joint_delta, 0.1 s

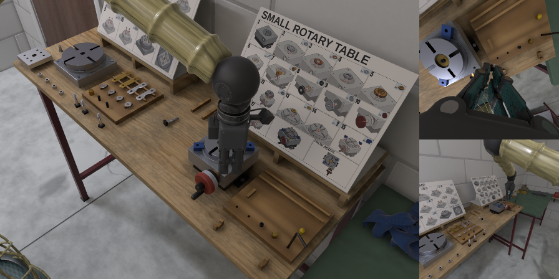R joints 114 -9 -67 101 -112 68 -34, 633 -620 1004, 0 0 -100, -76 -65 0, 9. Torso joints 655. Base. Camera 181 -946 1650, 53 45 -71, 65 -76 0

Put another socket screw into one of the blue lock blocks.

R503478504504500505518491 B500500500
